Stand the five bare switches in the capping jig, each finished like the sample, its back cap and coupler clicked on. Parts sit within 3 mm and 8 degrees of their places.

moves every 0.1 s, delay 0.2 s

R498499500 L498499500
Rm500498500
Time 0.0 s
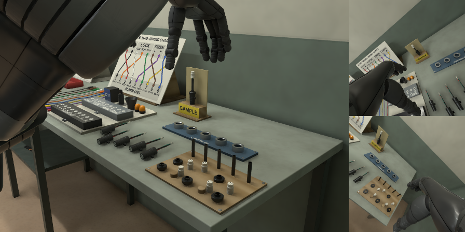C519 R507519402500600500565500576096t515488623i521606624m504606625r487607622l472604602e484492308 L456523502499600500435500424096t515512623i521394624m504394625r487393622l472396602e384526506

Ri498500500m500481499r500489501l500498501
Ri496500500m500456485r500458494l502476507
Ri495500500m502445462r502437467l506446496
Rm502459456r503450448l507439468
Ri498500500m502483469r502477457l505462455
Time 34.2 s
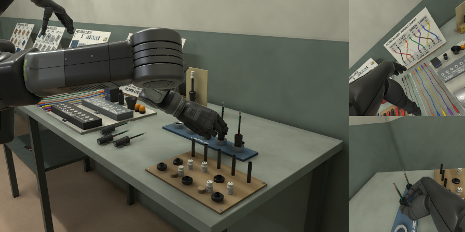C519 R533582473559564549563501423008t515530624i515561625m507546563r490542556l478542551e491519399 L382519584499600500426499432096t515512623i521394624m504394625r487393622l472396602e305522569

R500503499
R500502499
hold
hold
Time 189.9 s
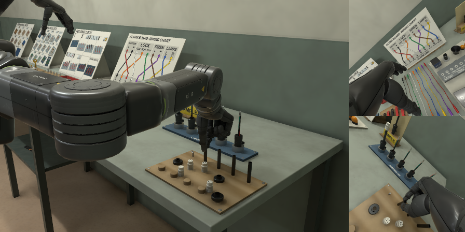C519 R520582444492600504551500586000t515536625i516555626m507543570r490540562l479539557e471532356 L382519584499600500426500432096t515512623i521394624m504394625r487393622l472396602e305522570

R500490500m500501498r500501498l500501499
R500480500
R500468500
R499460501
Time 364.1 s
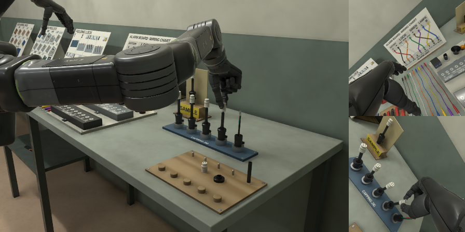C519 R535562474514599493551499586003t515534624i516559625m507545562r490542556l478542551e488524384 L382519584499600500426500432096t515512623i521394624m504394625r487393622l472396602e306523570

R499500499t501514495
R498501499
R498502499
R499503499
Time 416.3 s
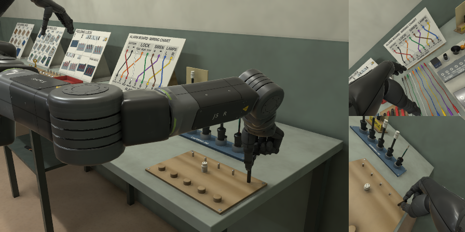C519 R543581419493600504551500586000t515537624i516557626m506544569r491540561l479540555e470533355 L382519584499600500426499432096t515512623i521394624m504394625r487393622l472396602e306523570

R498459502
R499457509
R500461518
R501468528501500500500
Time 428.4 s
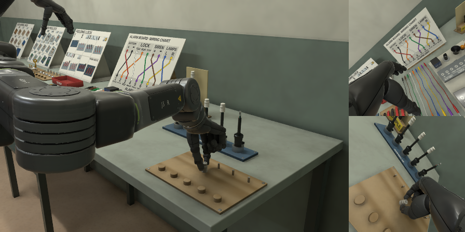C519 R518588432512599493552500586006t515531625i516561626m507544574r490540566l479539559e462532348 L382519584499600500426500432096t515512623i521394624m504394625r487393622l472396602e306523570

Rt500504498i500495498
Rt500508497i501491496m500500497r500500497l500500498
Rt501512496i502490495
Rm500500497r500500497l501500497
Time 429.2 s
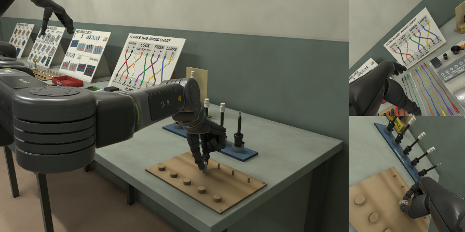C519 R518588432512599493552500586002t515534624i517557625m507544570r490540562l479539556e462532348 L382519584499600500426500432096t515512623i521394624m504394625r487393622l472396602e306523570

R499468499m500500497r500501497l500500498e499503499
R499461500
R504459505i502489496m500500497r500501497l500501498
R509462511
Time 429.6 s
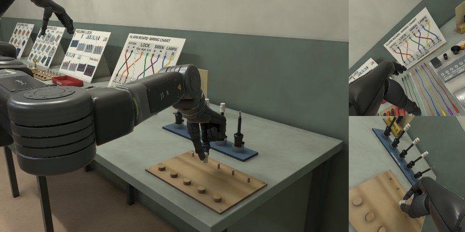C519 R518579432512599493552500586002t515534625i516558626m507544567r490541559l479540554e462532347 L382519584499600500426499432096t515512623i521394624m504394625r487393622l472396602e306523570

R516468519m500501497r499501498l500501498
R521471525
R522473527
R522473527e526493531
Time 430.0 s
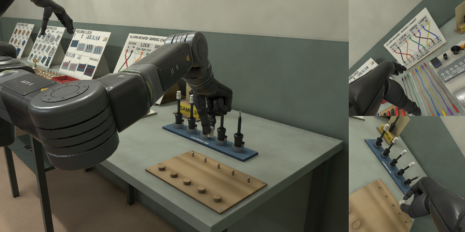C519 R523565438512599493552500586002t515534625i516557626m507545563r490542556l478541551e467532352 L382519584499600500426500432096t515512623i521394624m504394625r487393622l472396602e306523570

R522473527
R523475528
R525483529
R526491531e519493535
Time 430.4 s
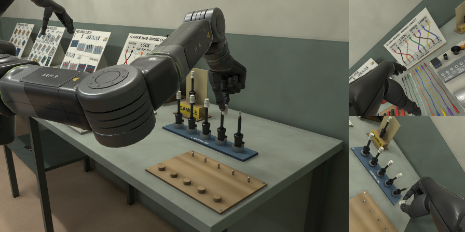C519 R532554449512599493552500586002t515534625i516557625m507545563r490542556l478541551e478530365 L382519584499600500426500432096t515512623i521394624m504394625r487393622l472396602e306522570

R523501526
R518507519
R509510511
R502510504
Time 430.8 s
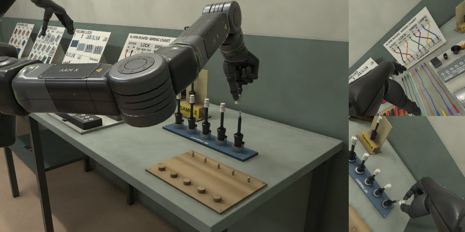C519 R543552461511599493552501586002t515534625i516557625m507545563r490542556l478541551e486528379 L382520584499600500426499432096t515512623i521394624m504394625r487393622l472396602e306524570

R499507500t502511497i501490497r500501500l500501500
hold
hold
hold
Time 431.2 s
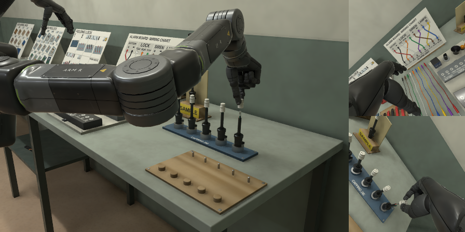C519 R544556463512599493552500586002t515534625i516557626m507545563r490542556l478542551e487529382 L382519584499600500426500432096t515512623i521394624m504394625r487393622l472396602e306523570

hold
R499499499
R499500499499500499500
R499502499
R499504499
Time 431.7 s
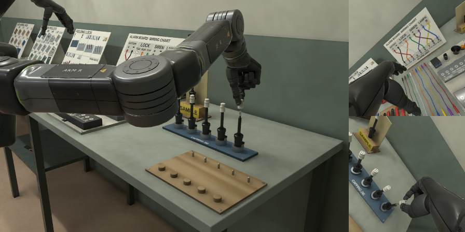C519 R544556463512599493552500586002t516534625i516558626m507545563r490543556l478542551e487529382 L382519584499600500426499432096t515512623i521394624m504394625r487393622l472396602e306523570

R499504499
R499504499
R499503500
R499503500
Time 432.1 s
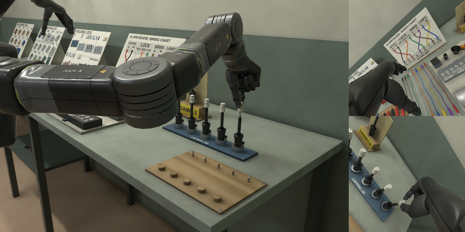C519 R544558462513599492552500586002t516534625i516558626m507545563r490543556l478542551e487529381 L382519584499600500426499432096t515512623i521394624m504394625r487393622l472396602e306523570

R499503500
R499504499
R499504499
R500503499
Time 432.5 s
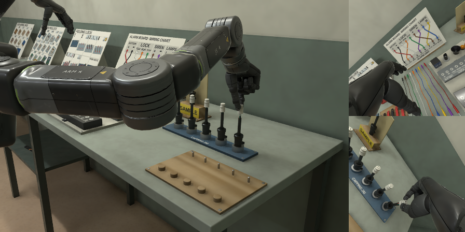C519 R544560462513599492552500586002t516534625i516558626m507545563r490543556l478542551e487530381 L382519584499600500426499432096t515512623i521394624m504394625r487393622l472396602e306523570

hold
R499500499
hold
hold
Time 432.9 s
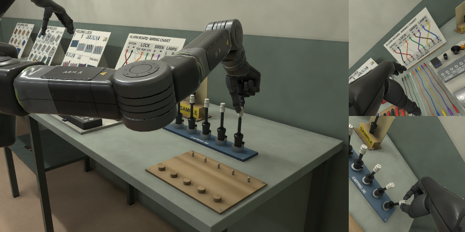C519 R545561462513599492552500586002t516534625i516558626m507545563r490543556l478542551e487531381 L382519584499600500426499432096t515512623i521394624m504394625r487393622l472396602e306523570

hold
R500499500t501513495i502487495
Ri502486495
R499500499
R499500499
R499501499
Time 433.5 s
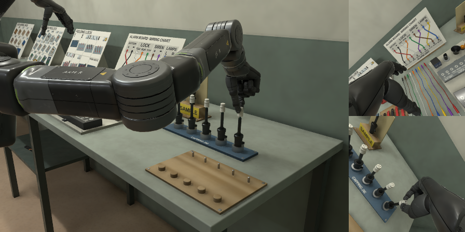C519 R545561462513599492552500586002t516534624i516557626m507545563r490543556l478542551e487531381 L382519584499600500426499432096t515512623i521394624m504394625r487393622l472396602e306523570

R500501499
R500502499
R500503499
R499503499
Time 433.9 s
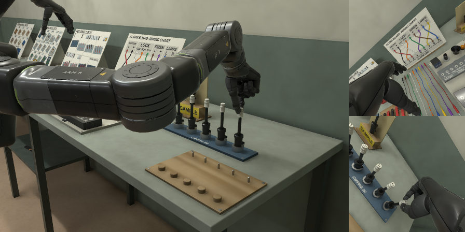C519 R544562462513599492552500586002t516534624i516557626m507545563r490543556l478542551e487531380 L382519584499600500426500432096t515512623i521394624m504394625r487393622l472396602e306523570

R499503499
hold
R500504498
hold
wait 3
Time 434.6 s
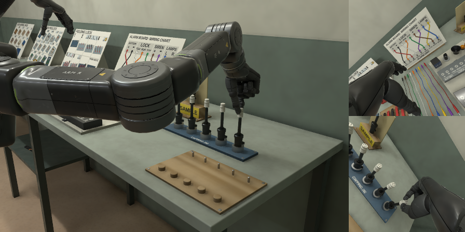C519 R544562462513599493552500586002t515535624i516557626m507545563r490543556l478542551e487531380 L382519584499600500426499432096t515512623i521394624m504394625r487393622l472396602e306523570

hold
R500502499
hold
R500500499
R499499498
R499498499
R499497499
R499496500
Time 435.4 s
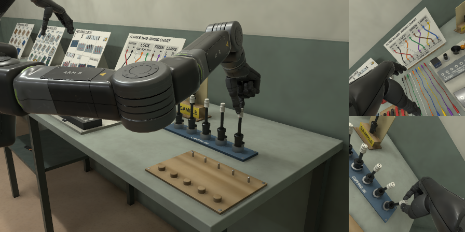C519 R545562462513599492552500586002t515535624i516557626m507545563r490543556l478542551e487531380 L382519584499600500426499432096t515512623i521394624m504394625r487393622l472396602e306523570

R498495500
hold
R499497499
hold
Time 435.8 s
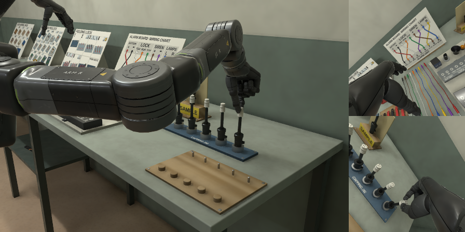C519 R544561462513599492552500586002t515535624i516557626m507545563r490543556l478542551e487531380 L382519584499600500426499432096t515512623i521394624m504394625r487393622l472396602e306523570

R499498499
hold
hold
hold
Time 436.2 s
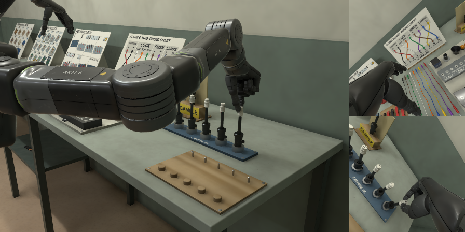C519 R544561462513599492552500586002t515535624i516557626m507545563r490543556l478542551e487531380 L382519584499600500426499432096t515512623i521394624m504394625r487393622l472396602e306523570

hold
R499500499
R499501499
R500502499
R500502500
hold
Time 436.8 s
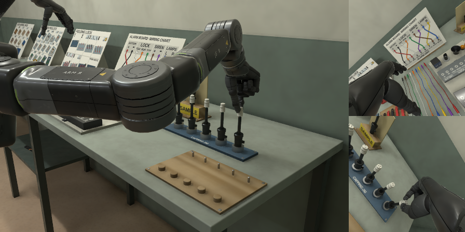C519 R544561462513599492552500586002t515535624i516557626m507545563r490543556l478542551e487531380 L382519584499600500426499432096t515512623i521394624m504394625r487393622l472396602e306523570

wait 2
Rt500507498i501493498
R499499499t499500500i500499500
Rt500499500i500501500
Rt500498500i500501500
Rt501498500i500502500
